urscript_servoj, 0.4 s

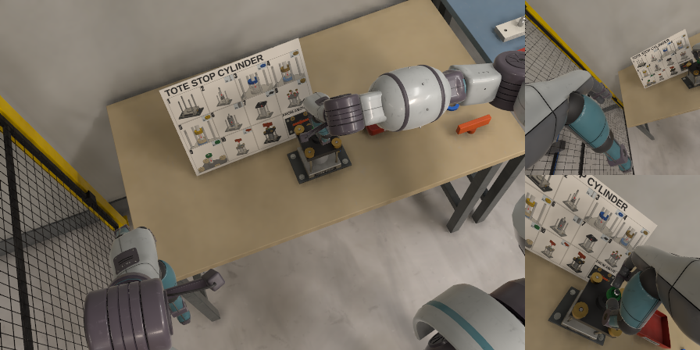R joints 95 22 -74 105 35 -101 84, 735 57 177, 0 0 -100, 98 -22 0, 11, tips 24 35 133, 26 78 135, 8 54 85. L joints 42 84 43 114 93 -112 22, 434 551 595, 0 0 -100, -100 0 0, 119, tips 21 14 152, 30 -130 154, 6 -130 154. Torso joints 447. Base. Camera 121 445 1350, 44 -14 -89, -52 -85 -12
servoj([1.6603, 0.3811, -1.2860, 1.8410, 0.6081, -1.7598, 1.4593]) # right
rq_move(231) # right
set_thumb([0.024, 0.035, 0.133]) # right
set_index([0.026, 0.078, 0.135]) # right
set_middle([0.008, 0.054, 0.085]) # right
servoj([0.7278, 1.4604, 0.7493, 1.9972, 1.6299, -1.9486, 0.3774]) # left
rq_move(0) # left
set_thumb([0.021, 0.014, 0.152]) # left
set_index([0.030, -0.130, 0.154]) # left
set_middle([0.006, -0.130, 0.154]) # left
set_torso([0.447])
set_base([0.000, 0.000, 0.0000])

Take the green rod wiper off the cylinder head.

servoj([1.6908, 0.3767, -1.2627, 1.8467, 0.6406, -1.7911, 1.4482]) # right
rq_move(237) # right
set_thumb([0.024, 0.036, 0.132]) # right
set_index([0.027, 0.074, 0.134]) # right
set_middle([0.008, 0.054, 0.083]) # right
servoj([0.7282, 1.4627, 0.7490, 1.9957, 1.6313, -1.9469, 0.3774]) # left
set_base([0.000, 0.000, 0.0001])
